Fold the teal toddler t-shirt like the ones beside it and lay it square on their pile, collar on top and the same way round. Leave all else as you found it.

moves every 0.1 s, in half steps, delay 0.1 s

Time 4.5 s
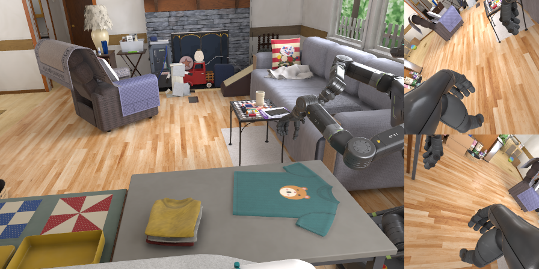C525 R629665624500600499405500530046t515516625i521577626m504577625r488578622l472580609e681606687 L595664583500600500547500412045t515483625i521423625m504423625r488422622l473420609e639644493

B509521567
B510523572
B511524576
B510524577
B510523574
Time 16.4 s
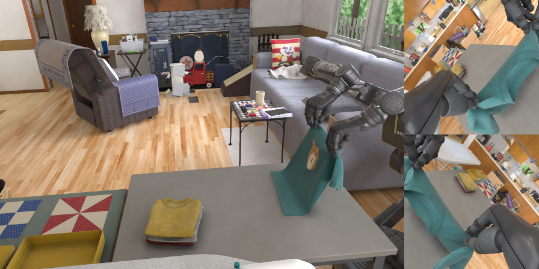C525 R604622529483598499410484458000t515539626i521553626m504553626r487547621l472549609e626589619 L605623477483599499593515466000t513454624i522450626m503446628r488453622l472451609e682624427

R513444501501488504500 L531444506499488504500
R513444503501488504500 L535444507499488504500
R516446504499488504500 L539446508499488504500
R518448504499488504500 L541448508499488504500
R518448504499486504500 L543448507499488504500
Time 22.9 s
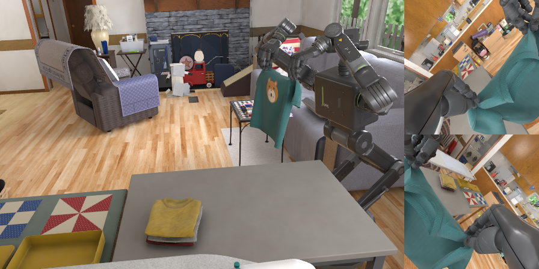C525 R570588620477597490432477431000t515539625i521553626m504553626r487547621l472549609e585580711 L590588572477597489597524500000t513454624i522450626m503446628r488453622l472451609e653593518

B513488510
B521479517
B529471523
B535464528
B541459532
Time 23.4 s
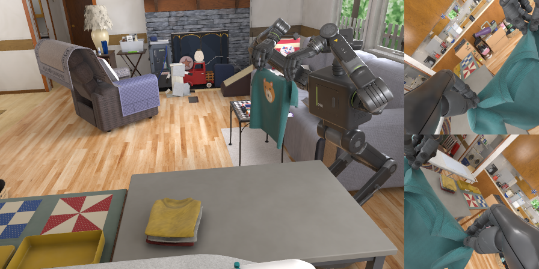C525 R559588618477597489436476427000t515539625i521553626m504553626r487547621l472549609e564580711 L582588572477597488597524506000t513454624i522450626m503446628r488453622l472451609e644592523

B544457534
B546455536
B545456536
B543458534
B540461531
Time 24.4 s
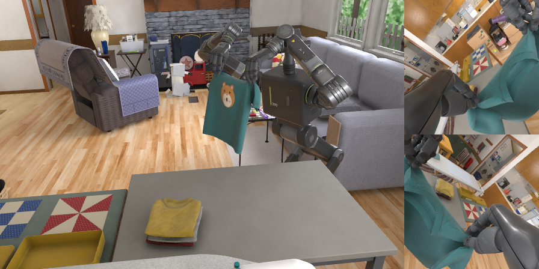C525 R512588608481597484454477414000t516539625i521553626m504553626r487547621l472549609e501580701 L544588568481597483593524527000t513453624i522450626m503446628r488453622l472451609e619592533

B501497506
B499492515
B500485526
B501479535
B502474544
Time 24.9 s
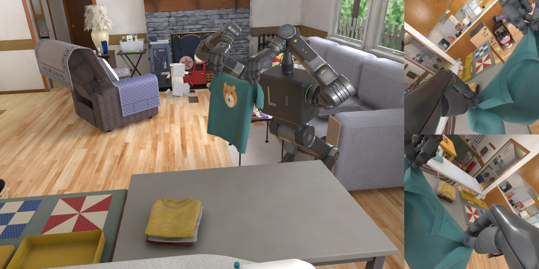C525 R513588604481597483459477412000t516539625i521553626m504553626r487547621l472549609e494580697 L548588566481597482591524533000t512453624i522450626m503446628r488453622l472451609e624592538

B502470552
B503466560
B503463566
B504460571
B504458575
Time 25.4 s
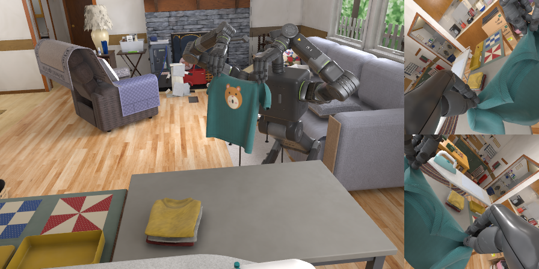C525 R513588596485597479479477405000t516539625i521553626m504552625r487547621l472549609e474580680 L555588566486597479582524552000t512453624i522450626m503446628r488453622l472451609e638593556

B505456578
B505455580
B504455580
B504455579
B504456577
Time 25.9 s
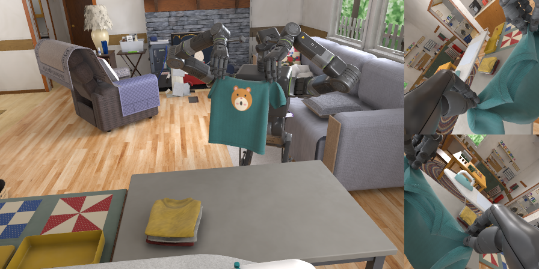C525 R517588584492597476508477403000t516539625i521553626m504552625r487547621l472549609e455580653 L567588569493597475563524574000t512453624i522450626m503446628r488453622l472451609e648593584

B504458574
B504461570
B504464564
B503468557
B502472550
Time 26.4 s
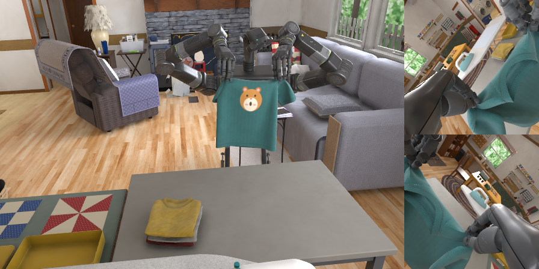C525 R524588576499597475534477409000t516539625i521553626m504552625r487547621l472549609e446580627 L575588573499597474541524588000t512452624i522450626m503445628r488453622l472451609e651593608

B501476542
B501481533
B501487523
B500493513
hold
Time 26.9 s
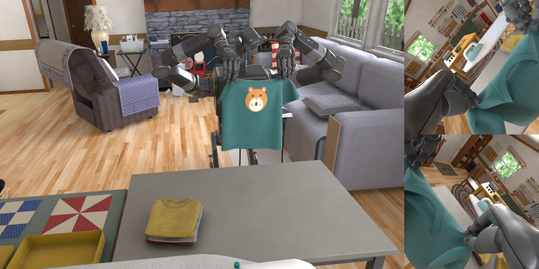C525 R528588572502597475545477414000t516539625i521553627m504552625r487547621l472549609e445580615 L579588577503597474530524593000t512452624i522450626m503445628r488453622l472451609e650593619

hold
hold
hold
hold
hold
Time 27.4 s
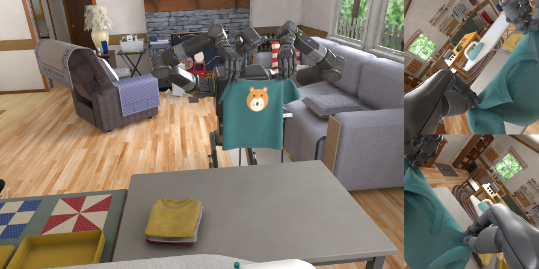C525 R529588572502597475545477414000t516539625i521553627m504552625r487547621l472549609e445580615 L580588577503597474529524593000t512452624i522450626m503445628r488453622l472451609e650592620

hold
hold
hold
hold
hold
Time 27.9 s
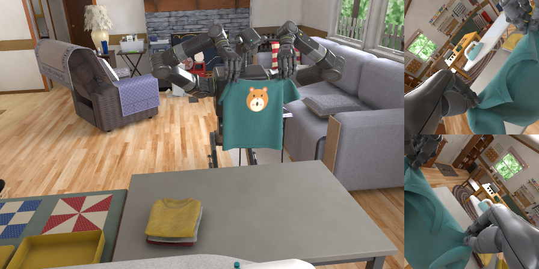C525 R528588572502597475545477414000t516539625i521553627m504552625r487547621l472549609e445580615 L580588577503597474529524593000t512452624i522450626m503445628r488453622l472451609e650592619

hold
hold
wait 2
R500502508 L500502508
R498506517502500499500 L500506516502500499500e511496512
R496512526504500501500 L500512525504500501500e516488521
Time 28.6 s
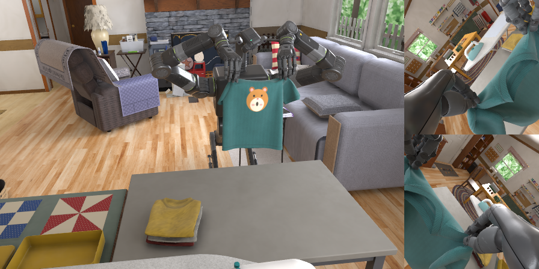C525 R528589573502597475545477414000t516539625i521553627m504552625r487547621l472549609e444580615 L580589578503597475529524593000t512452624i522450626m503445628r488453622l472451609e651592621

R496520532506500500500 L498518532507500502500e515494517
R496528534508500500500 L498528533509500502500
R497538530511500501500 L499538529511500501500
R498548517513500501500 L500546515513500501500
R499556504515500502500 L501554504515500500500
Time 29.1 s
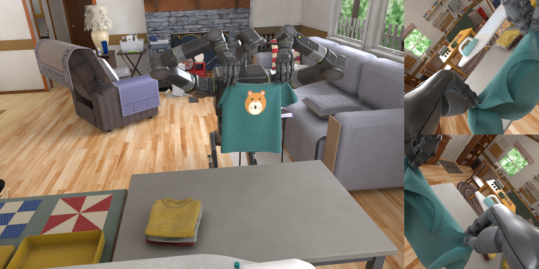C525 R528597581502598482545483412000t516539625i521553627m504552625r487547621l472549609e442583616 L579597585502598482529517594000t512452624i522450626m503445628r488453622l472451609e654594623

R499564498515500502500 L499564498517500502500
R501568496515500502500 L499568498517502502500
R501568496515500500500e493528487 L501568498515500500500
R501564496515500500500e494522491 L501564496513500501500
R500558492513500501500 L500558492513500501500
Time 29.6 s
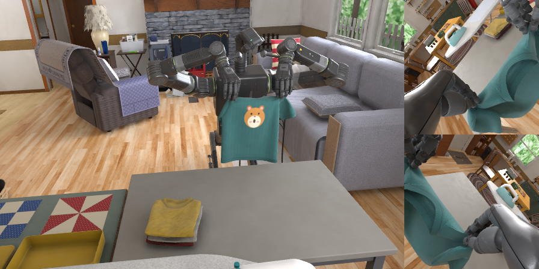C525 R528615580500600496545496411000t516539625i521553626m504552625r487547621l472549609e440590612 L580615584500600496529503596000t512452624i522450626m503445628r488453622l472451609e657604621

R500554485513500501500 L500554485513500501500
R502550475511500501500 L503550472511500501500
R503546464509500502500 L504546462509500502500
R504544453508500500500 L504544453508500500500
R505542447508500500500 L505542449508500500500e493520489
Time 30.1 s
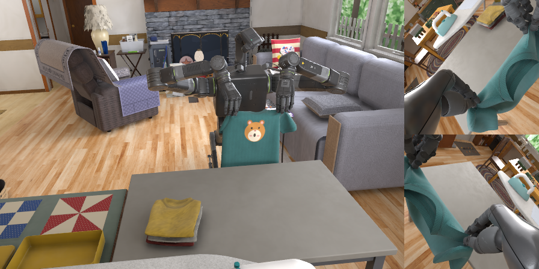C525 R528630573499600507545507411000t516539625i521553626m504552625r487547621l472549609e441597607 L580629577499600507530493595000t512452624i522450626m503445628r488453622l472451609e657612618

R503540441508500500500 L504542443508500500500
R505540439507500502500 L505540439506500500500
R505540439506500500500 L507540438507500502500e482534480
R505540441508500500500 L507540440507498502500
R504540443508500500500e525516479 L506540445508498500500
